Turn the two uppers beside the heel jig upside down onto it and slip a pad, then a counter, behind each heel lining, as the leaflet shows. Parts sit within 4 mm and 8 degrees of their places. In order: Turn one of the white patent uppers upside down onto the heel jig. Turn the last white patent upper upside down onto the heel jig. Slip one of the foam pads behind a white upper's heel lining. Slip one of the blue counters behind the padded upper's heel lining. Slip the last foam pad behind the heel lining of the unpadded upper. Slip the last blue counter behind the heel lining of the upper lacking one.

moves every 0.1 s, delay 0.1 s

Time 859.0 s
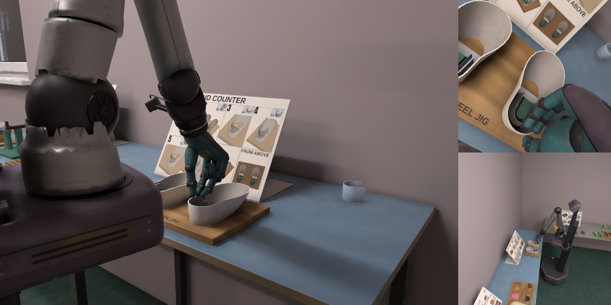C515 R482572441485596477562528574008t515536624i523559626m506559626r490542563l479539558e460436398

R518475459497495495500r500499501
R532476477497494494500t500494500i500505500m500505500r500499501
R548479502497492493500t500492500i500507500m500507500
R561482523497491493500t500495500i500505500m500505500r500499501
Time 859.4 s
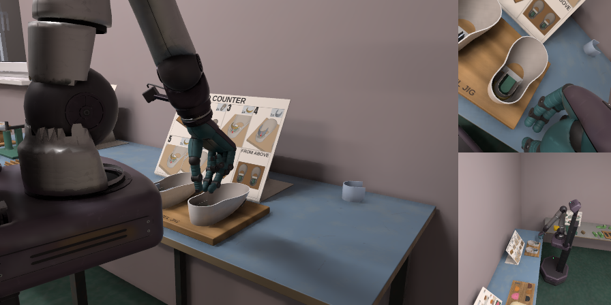C515 R489565429491596474559526576015t515532624i523562625m506562626r490541565l478539560e454433381

R569486539497490493500t500490500i500510500m500510500
R573489548498491494500t500496500i500504500m500504500
R572492551500491495500t500489500i500511500m500511500
R571495552501492496500t500496500i500503500m500503500
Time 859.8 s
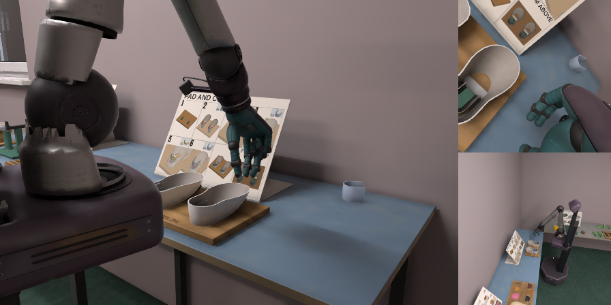C515 R510560441500596471553525581032t515524624i523570626m507571626r490540566l478539560e464434385

R570496552502491497500t500488500i500512500m500511500
R570498552503492498500t500496500i500503500m500503500e562529515
R570501552504491499500t500487500i500512500m500512500e565535512
R570504551506492500500t500497500i500503500m500503500
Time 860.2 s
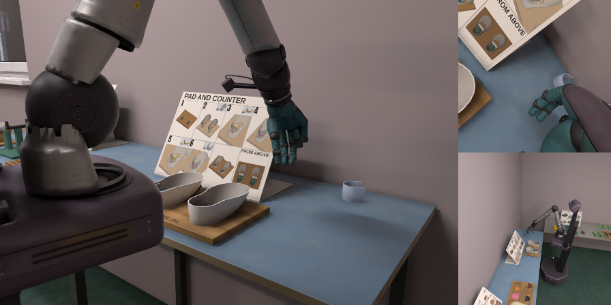C515 R533559457506596472546522586050t515514625i523580626m507579626r490540566l478539560e482441392

R571507551507491501500t500490500i500510500m500510500
R571508550508491502500
R572510550509491503500
R572512550510491503500m500502499
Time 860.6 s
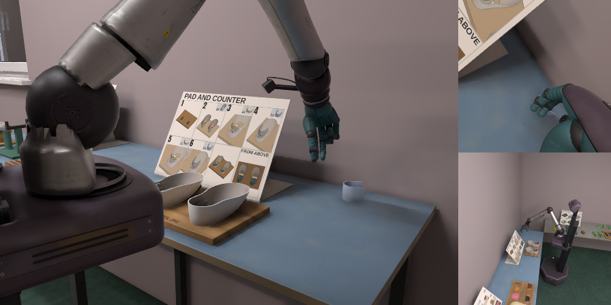C515 R556561474506598479537517591070t515505625i523589626m507589626r490540566l478539560e504455395

R572517548512491504500
R570522543513490505500
R558529532513491505500
R544532521511492504500
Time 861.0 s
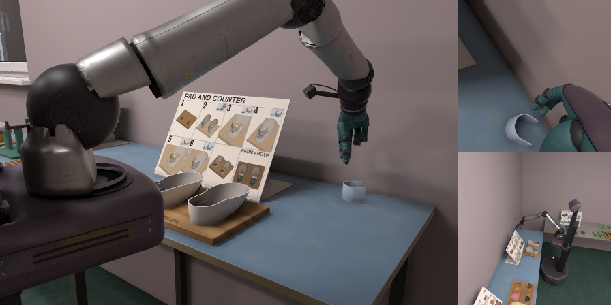C515 R579567490502600491526508596072t515503625i523590626m507590625r490540566l478539560e522480399

R525525511508495502500
R511515505
hold
hold
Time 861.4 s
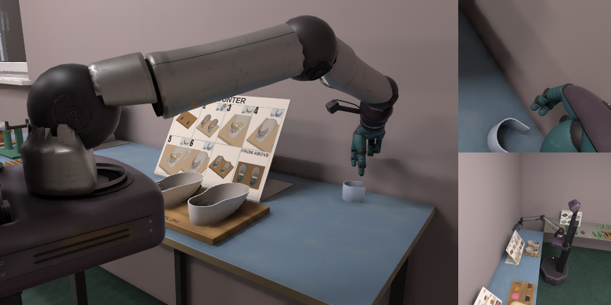C515 R587575494500600500520500598072t515503625i523590626m507590625r490540566l478539560e528500403

hold
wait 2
R499498500
R498498500
hold
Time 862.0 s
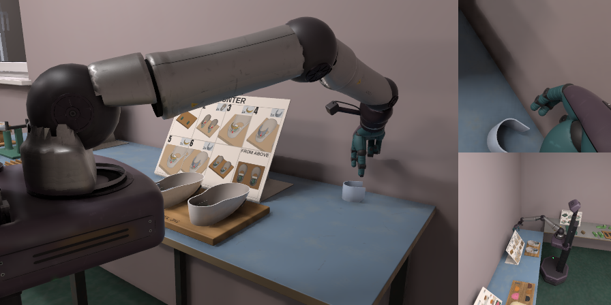C515 R587575494500600500520500598072t515503625i523590626m507590625r490540566l478539560e528500402

hold
hold
hold
R499515500
R498529500t500504500i500497500m500496500
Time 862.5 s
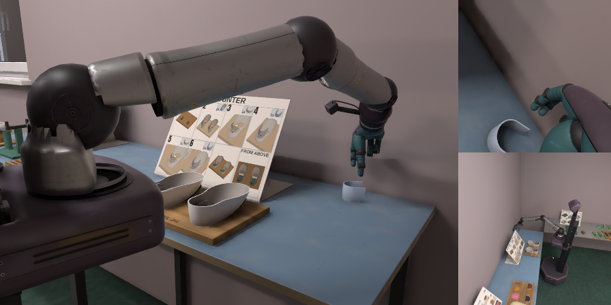C515 R587575495500600500520500598072t515503625i523590626m507590625r490540566l478539560e528500402

R498537500
R498533499i500497500
R499521499i501500500
Rt500506500i500498500m500497500r500500498l501500498
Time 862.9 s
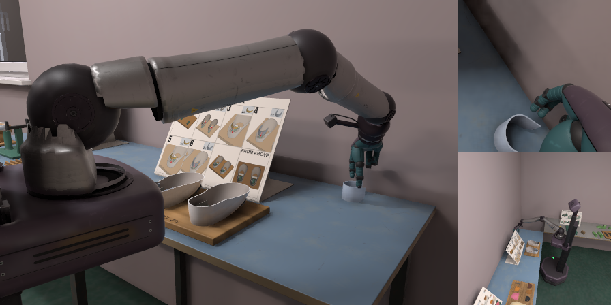C515 R587584495500600500520500598065t515507625i523587626m507587625r490540566l478539560e529505404

Rt500501500i500501500m500499500r500500501l501500500
Rt500505500i500498500m500497500r500500499l500500499
Rt500504500i500496500m500495500r500500501l500500501
Rt500504500i500497500
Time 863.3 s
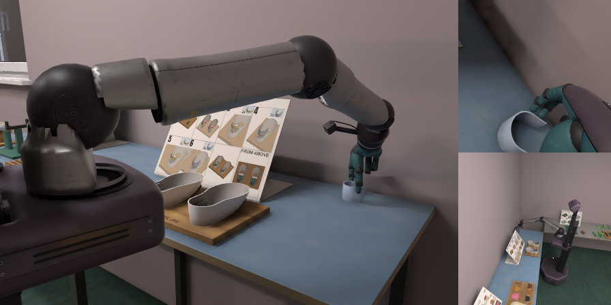C515 R587587495500600500520500598061t515510625i524587626m507585625r490540565l479539559e529507404

Rt500504500i500496500m500495500r500500501
R498499500t500504500i500496500m500495500
Rt500499500m499500500
Ri500496500m500501500
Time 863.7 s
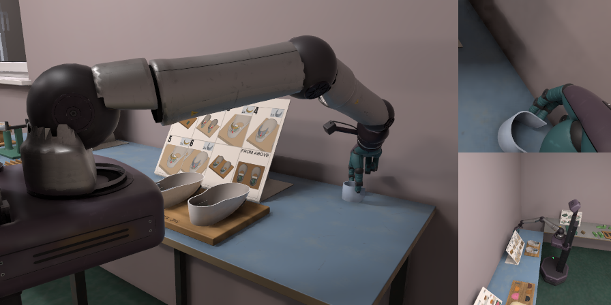C515 R587587495500600500520500598053t515514625i524582626m507580625r490540566l479539560e529507404

R499499499i500495500m500501500
Ri500495500
Rt500502500i500499500m500499500
R500497499t501508499i500499499m500497499r500500498l500500498
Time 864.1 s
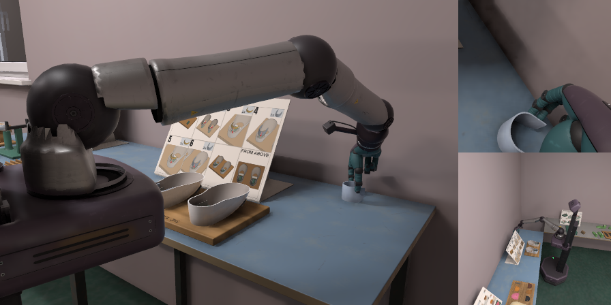C515 R587587495500600500520500598053t515511625i524578626m506581625r490540566l479539560e529507404

R499486499t501510499i500499499m500496499r500500497l501500497
R498474500i499496499m500496499
R498474500i499495500r500500497l501501497
Rt500506500r500500497
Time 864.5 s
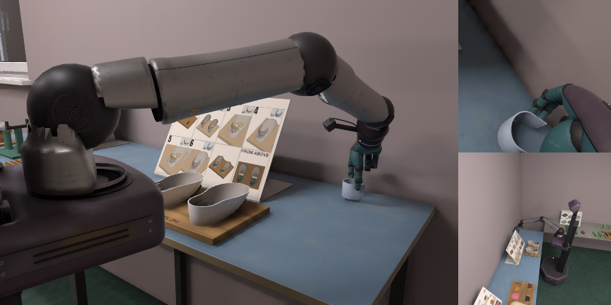C515 R587584495500600500520500598050t515514624i524579625m506579625r490540563l479539557e529505403

Rl500500498
Rr500500497l500500498
hold
hold
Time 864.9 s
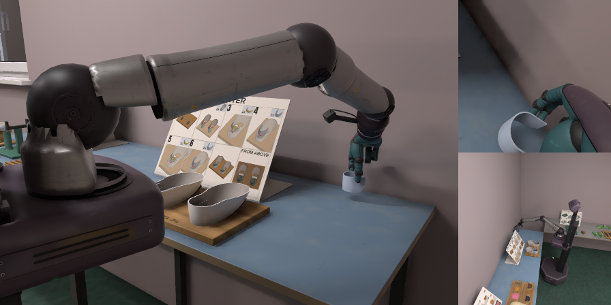C515 R586580495500600500520500598050t515513625i523578626m506579625r490540560l479540555e529502403

R492489495500495500500t500508499m500497500r500501499l500501499
R483480490500490500500
R466473482500484501500e502475469
R449472476500480501500r500501499l500501499e502469460
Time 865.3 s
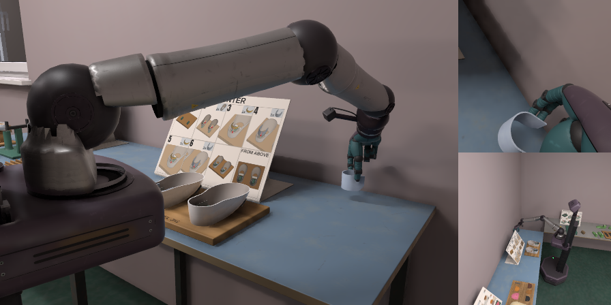C515 R585578494500600500517500599050t515514624i523578626m506579625r490541559l478541553e529500401

R436475469500478501500e499464452
R427478465500477501500e496464451
R423482463500478501500e493466452
R421486462499478501500e491470455
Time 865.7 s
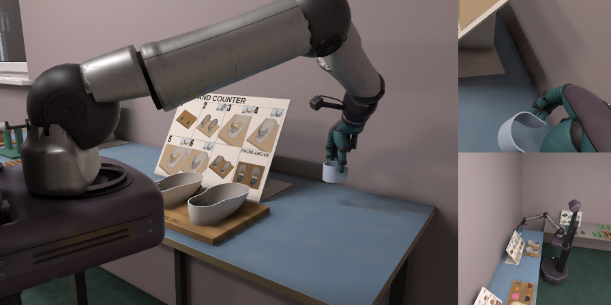C515 R567570486500600500494500600050t515514624i523579626m506579625r490541558l478542552e528489387

R420489463499478501500
R419491464499478501500
R418493464500478501500
R418495464500478501500
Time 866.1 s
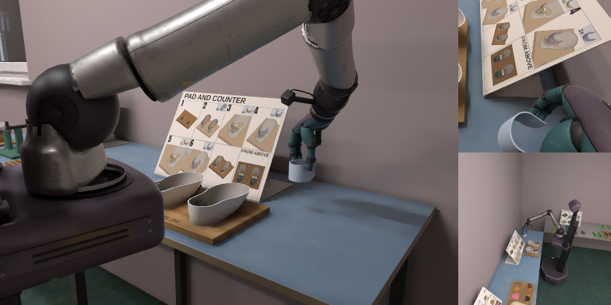C515 R542566475500600499471501596050t515514624i523579626m506579625r490541558l478542552e525479374

R418495465499478502500
R418495465499478502500
R418496465499477501500
R419498465499477501500
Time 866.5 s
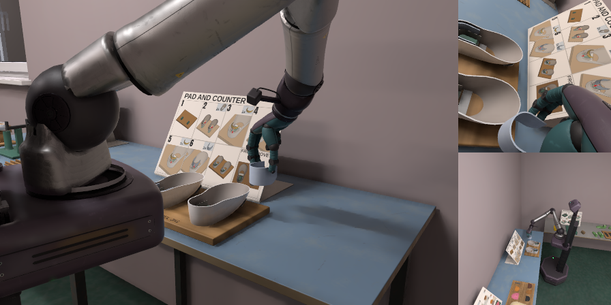C515 R517564464500600499449501586050t515514624i523579626m506579625r490541558l478542552e521473365

R427501468499477501500
R439504473499479501500e500502494
R457509481500483501500e505508500
R472513487500487501500
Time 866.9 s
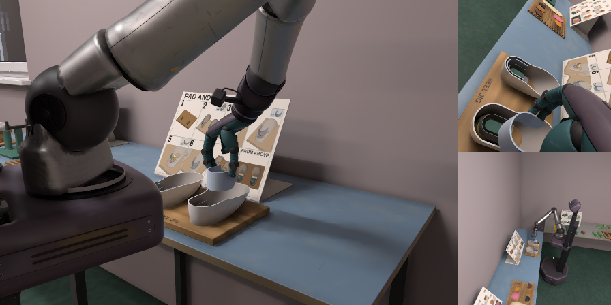C515 R493564454500600498429501571050t515514624i523579626m506579625r490541558l478542552e518470361

R485512493500492501500
hold
hold
hold
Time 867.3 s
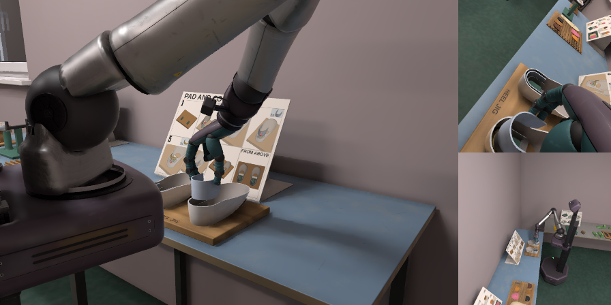C515 R486568451499600498422501562050t515514624i523579626m506579625r490541558l478542552e520473362

hold
hold
R499508499501500500500
R499515498502500500500
R499520498
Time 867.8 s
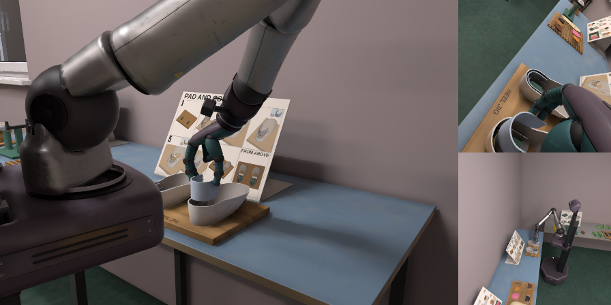C515 R486569451499600498422501562050t515514624i523579626m506579625r490541558l478542552e520473362

R499519499502500499500
R499517500
R499515500t501505500i500497500r500501500
R499510500t500502500i500499500m500499500
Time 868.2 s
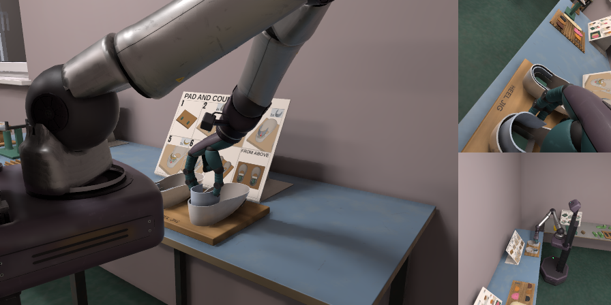C515 R486575451500600500421500562050t515514624i523579626m506579625r490541558l478542552e522476363

R500506500t500499500i500501500m500501500r500499500
Rt500497500i500503500m500504500r500499500
Rt500495500i500505500m500506500
hold
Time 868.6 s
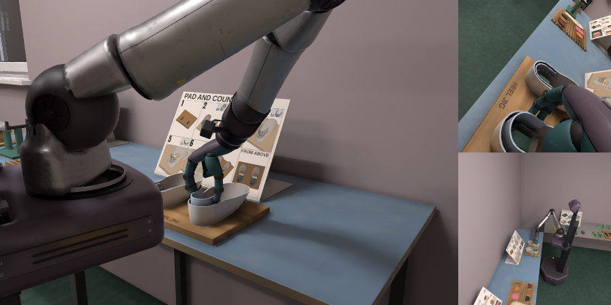C515 R486578451500600500421500562053t515512624i524580626m506580625r490541558l478542552e523478364

Rt500498500i500504500r500500502l500499501
Ri500502500r500498503l501497503
Rr500499506l501498504
Rl500499502
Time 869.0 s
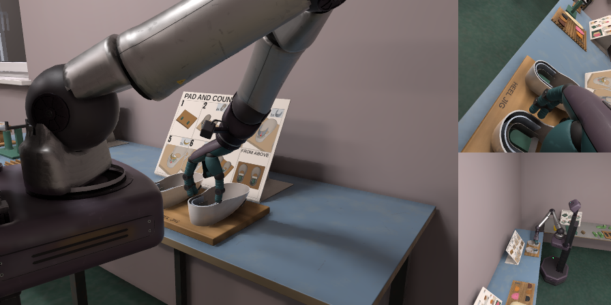C515 R486578451500600500422500562061t515508624i524585626m506585625r490541559l478540553e523478364

Rl500500502
Rr500500502l500500502
Rr500500502
Rl500500502
hold
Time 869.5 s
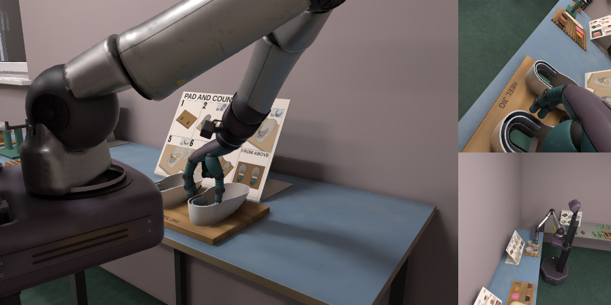C515 R486578451500600500422500562061t515509624i524585626m506585625r490540565l478539558e523478364

R499491499t500499500i500501500m500501500l500500502
R499477499
R500460498t500493500i500507500m500507500
R500445498m500507500
R500440498t500490500i500510500m500510500
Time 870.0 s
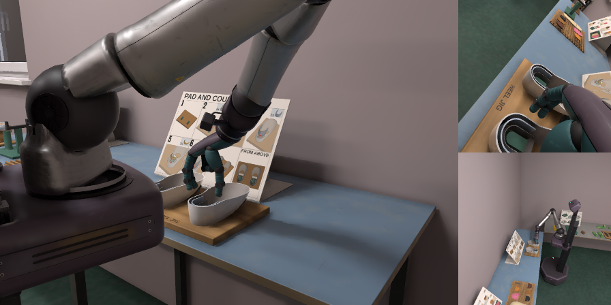C515 R486572451500600500422500562065t515507625i524587626m506587625r490540566l478539560e521475362

R499442498
R499455499
R499473499
hold
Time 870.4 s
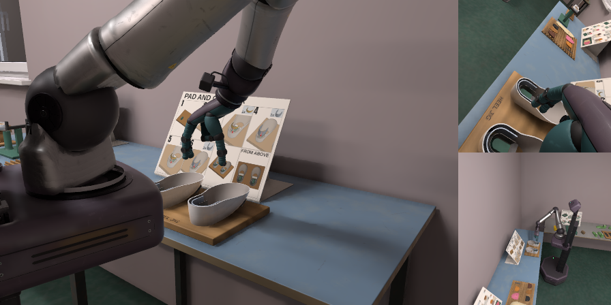C515 R486554451500600500422500562084t515497624i524597626m506596625r490540566l478539560e514467356

hold
hold
hold
hold
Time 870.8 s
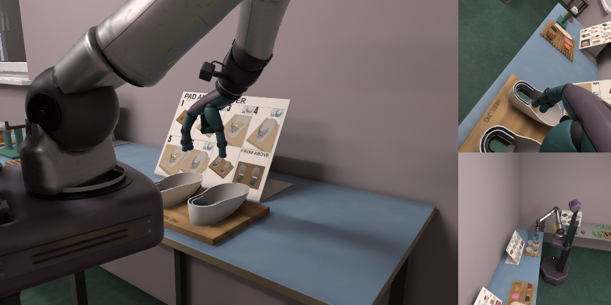C515 R486551451500600500421500562085t515497624i524597626m506597625r490540566l478539560e513466355

hold
hold
hold
hold
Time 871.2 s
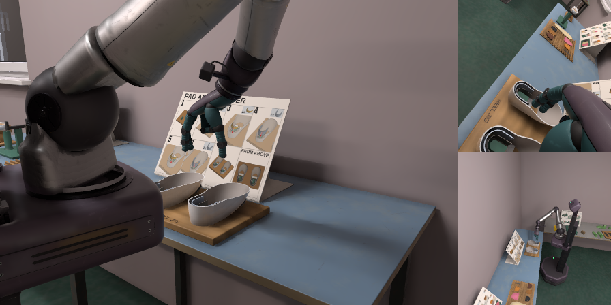C515 R486551451500600500422500562085t515497624i524597626m506597625r490540566l478539560e513466355

hold
hold
hold
hold
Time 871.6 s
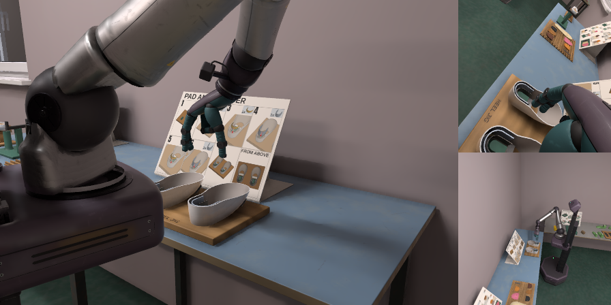C515 R486551451500600500422500562085t515497624i524597626m506597625r490540566l478539560e513466355

done
